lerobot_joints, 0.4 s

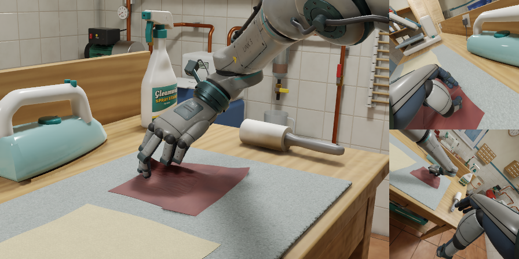R joints 144 40 64 125 82 64 -142, 432 0 1119, 0 0 -100, 88 48 0, 93, tips 15 -10 122, 21 103 119, 4 105 123, -13 105 119, -28 101 98. L joints 101 20 36 46 63 98 -64, 676 393 903, 27 20 -94, 44 -89 -6, 29, tips 16 -30 119, 23 -73 123, 6 -76 122, -8 -28 68, -17 -30 58. Torso joints 817. Camera -117 665 1197, 89 -38 -26, -39 -92 2
{"right_j1.pos": 144.2, "right_j2.pos": 40.0, "right_j3.pos": 63.8, "right_j4.pos": 125.2, "right_j5.pos": 82.1, "right_j6.pos": 63.8, "right_j7.pos": -141.9, "right_grip.pos": 100, "right_thumb_x.pos": 14.8, "right_thumb_y.pos": -9.7, "right_thumb_z.pos": 122.0, "right_index_x.pos": 21.3, "right_index_y.pos": 103.4, "right_index_z.pos": 119.1, "right_middle_x.pos": 3.9, "right_middle_y.pos": 105.1, "right_middle_z.pos": 122.9, "right_ring_x.pos": -12.6, "right_ring_y.pos": 105.4, "right_ring_z.pos": 119.5, "right_little_x.pos": -28.4, "right_little_y.pos": 101.5, "right_little_z.pos": 98.4, "left_j1.pos": 100.7, "left_j2.pos": 20.0, "left_j3.pos": 35.7, "left_j4.pos": 46.5, "left_j5.pos": 63.1, "left_j6.pos": 97.7, "left_j7.pos": -63.7, "left_grip.pos": 32, "left_thumb_x.pos": 16.2, "left_thumb_y.pos": -30.2, "left_thumb_z.pos": 119.0, "left_index_x.pos": 23.0, "left_index_y.pos": -73.1, "left_index_z.pos": 123.3, "left_middle_x.pos": 6.4, "left_middle_y.pos": -76.1, "left_middle_z.pos": 121.9, "left_ring_x.pos": -8.5, "left_ring_y.pos": -28.3, "left_ring_z.pos": 68.0, "left_little_x.pos": -16.9, "left_little_y.pos": -30.2, "left_little_z.pos": 58.4, "t1.pos": 816.5}

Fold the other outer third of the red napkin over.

{"right_j1.pos": 144.0, "right_j2.pos": 39.9, "right_j3.pos": 63.8, "right_j4.pos": 124.9, "right_j5.pos": 82.2, "right_j6.pos": 63.7, "right_j7.pos": -142.0, "right_grip.pos": 100, "right_thumb_x.pos": 14.8, "right_thumb_y.pos": -9.7, "right_thumb_z.pos": 122.0, "right_index_x.pos": 21.3, "right_index_y.pos": 103.4, "right_index_z.pos": 119.1, "right_middle_x.pos": 3.9, "right_middle_y.pos": 105.1, "right_middle_z.pos": 122.9, "right_ring_x.pos": -12.6, "right_ring_y.pos": 105.4, "right_ring_z.pos": 119.5, "right_little_x.pos": -28.4, "right_little_y.pos": 101.5, "right_little_z.pos": 98.4, "left_j1.pos": 100.2, "left_j2.pos": 19.9, "left_j3.pos": 36.0, "left_j4.pos": 45.8, "left_j5.pos": 63.3, "left_j6.pos": 97.3, "left_j7.pos": -63.9, "left_grip.pos": 30, "left_thumb_x.pos": 15.1, "left_thumb_y.pos": -27.5, "left_thumb_z.pos": 121.0, "left_index_x.pos": 23.0, "left_index_y.pos": -70.6, "left_index_z.pos": 122.6, "left_middle_x.pos": 5.7, "left_middle_y.pos": -69.1, "left_middle_z.pos": 121.7, "left_ring_x.pos": -8.4, "left_ring_y.pos": -29.4, "left_ring_z.pos": 67.0, "left_little_x.pos": -16.4, "left_little_y.pos": -31.4, "left_little_z.pos": 61.5, "t1.pos": 816.3}
